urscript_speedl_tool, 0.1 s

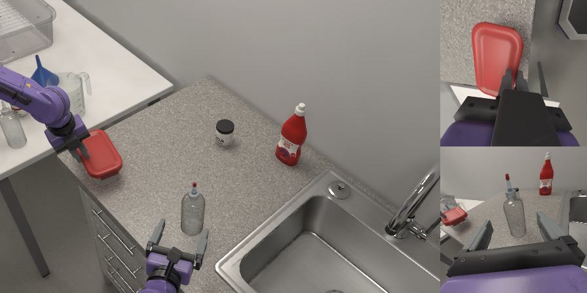R -13 860 531, 23 14 96, 97 0 -23, 94. L -308 899 783, 18 98 12, -82 22 -52, 12. Camera 975, 6 73 68, 100 -8 0

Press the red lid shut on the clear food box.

speedl(in_tool([0.000, 0.000, 0.000, 0.00, 0.00, 0.00]), a=5) # right
rq_move(0) # right
speedl(in_tool([0.000, 0.000, 0.000, 0.00, 0.00, 0.00]), a=5) # left
rq_move(231) # left
